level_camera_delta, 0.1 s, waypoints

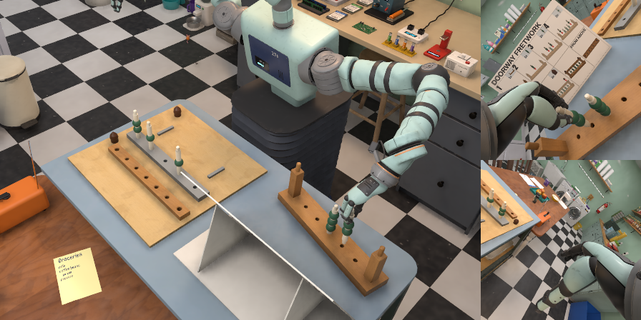R -333 700 1464, 0 100 0, -75 0 -66, 81, tips 13 -10 103, 18 89 104, 3 90 105. L 292 852 721, -3 100 -2, 83 4 56, 10, tips 13 -28 105, 18 -52 106, 3 -50 105. Base. Camera 993, 2 69 73, 100 -4 0

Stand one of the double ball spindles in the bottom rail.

R499500501500500500500 L498514501500500500496t501497499i500502499m500500499 B500500500
